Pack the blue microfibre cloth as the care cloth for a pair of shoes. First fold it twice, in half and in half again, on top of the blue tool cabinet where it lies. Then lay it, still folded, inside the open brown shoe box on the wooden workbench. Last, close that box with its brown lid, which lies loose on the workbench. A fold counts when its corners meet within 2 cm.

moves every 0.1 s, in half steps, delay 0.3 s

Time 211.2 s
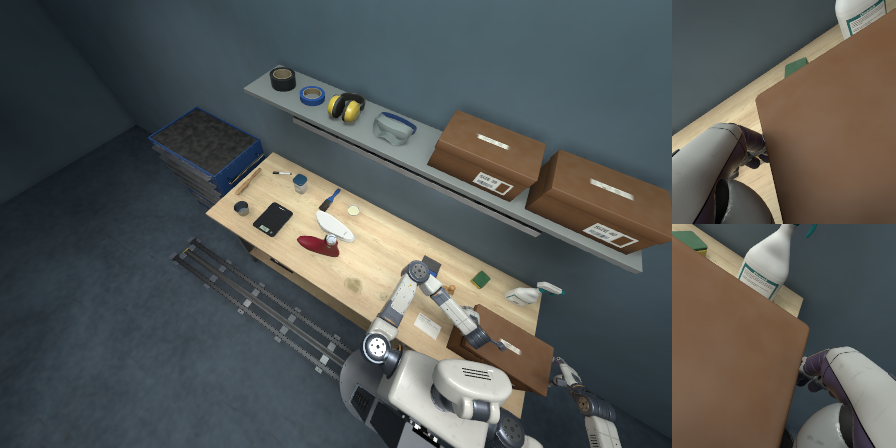C560 R746795242493600505558500581094t515492623i521597627m504606625r488607622l472603603e705735144 L669796291508600496451500413095t514508623i521401626m504394626r487393622l472397603e596742331

Li501501501
hold
Ri502501500 Li502500500
Ri502501499
Ri502502499
Li502499500
Rt503498499
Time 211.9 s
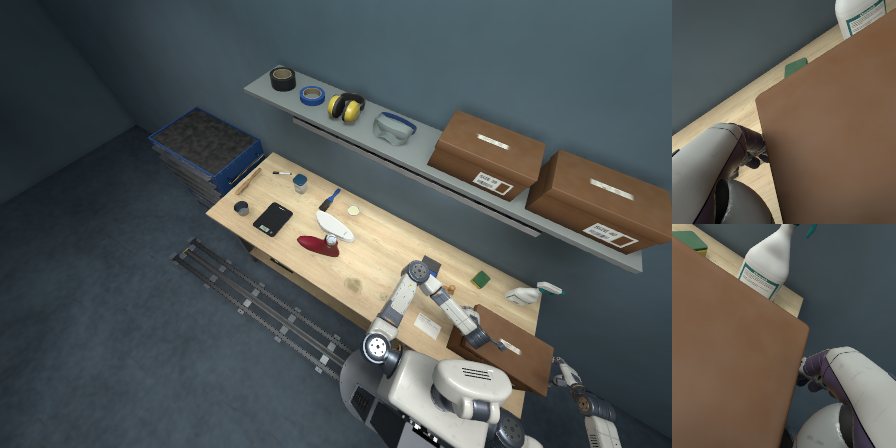C560 R746795242493600505558500581095t516492623i521599626m504606625r488607622l472603603e705735144 L669796291508600496451500413095t514508623i521402626m504394626r487393622l472397603e596742332

R497506509497498506500t503498499i501501500 L506494497497500506500
R502516513495496514500i501500500 L508488500495498514500i501500500
R503526514493496516500 L510492501495498517500
R502530513495496511500i502500500 L510502501496498513500
R496530507i502499500 L506514497497498509500
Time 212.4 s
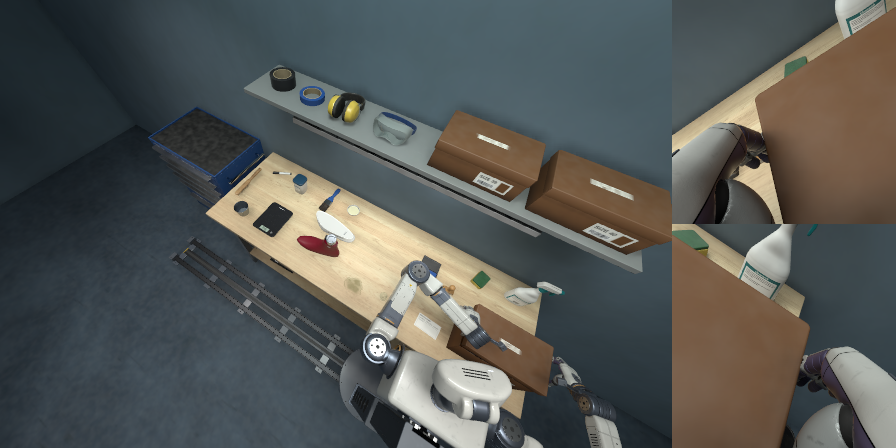C560 R746796243490599504558502581094t515493623i521599626m504606625r488607622l472603603e705735145 L669795291506600495451498413095t514508623i521401626m504394626r487393622l472397603e596742331

R492526503499498501500i502499501 L501518496
R486518500i502500500 L496516496
R482508502i502499500 L491508495
R479502502i503499500 L489502495500500500500
R480500501 L489500495
